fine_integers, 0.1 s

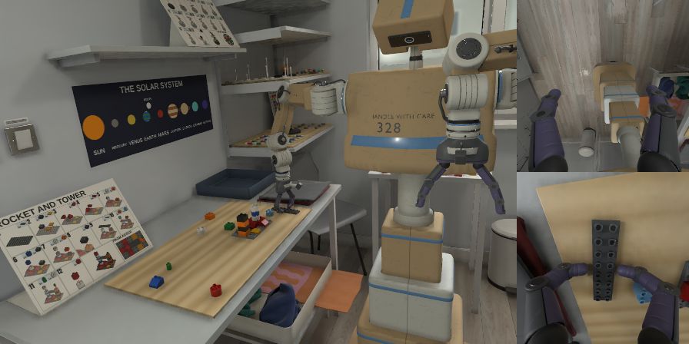R -72 -513 8, 0 0 -100, 99 -15 0, 39, tips 0 -28 130, 0 27 130. L 391 120 281, 0 0 -100, 0 -100 0, 126, tips 0 75 146, 0 -74 147. Base. Camera 1194 103 591, -83 -48 -27, -47 88 -10
-7203,-51264,814,23806,20407,-6,3901,0,-2824,13000,0,2737,13029,39066,12049,28072,-31404,-3,20,12610,0,7457,14601,0,-7408,14653,0,0,0

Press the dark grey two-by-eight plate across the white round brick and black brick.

-7217,-51331,679,23804,20415,-5,3931,0,-2820,13008,0,2765,13039,39052,12014,27987,-31399,0,51,12610,0,7458,14601,0,-7408,14653,-1,-1,0
